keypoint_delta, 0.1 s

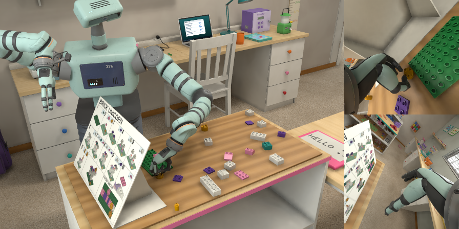R -425 465 1055, 0 100 -3, 15 -3 -99, 81, tips 13 -10 103, 18 89 104, 3 89 105. L -71 773 1045, -2 100 -1, 86 2 52, 7, tips 15 -25 90, 15 -53 91, 5 -36 62. Base. Camera 797, -2 45 89, 100 4 0

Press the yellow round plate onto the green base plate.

R500500500t500500500 L500500500496500498504500502t500499500i500499500m500500501 B500500500
